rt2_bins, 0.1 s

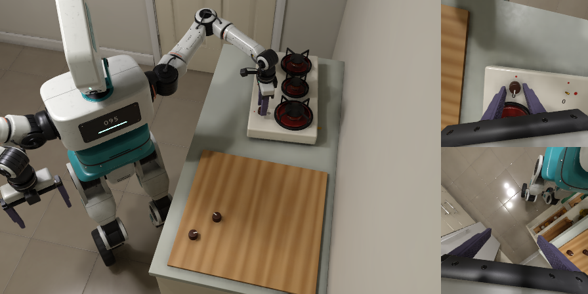R 330 -291 283, 0 0 -100, 0 100 0, 128. L 170 597 100, 0 0 -100, -92 38 0, 46. Base. Camera 1138 -163 1452, -52 30 -80, 50 87 0

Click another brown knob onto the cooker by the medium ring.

0 128 128 128 128 128 128 0 134 121 137 128 128 125 163 128 128 128
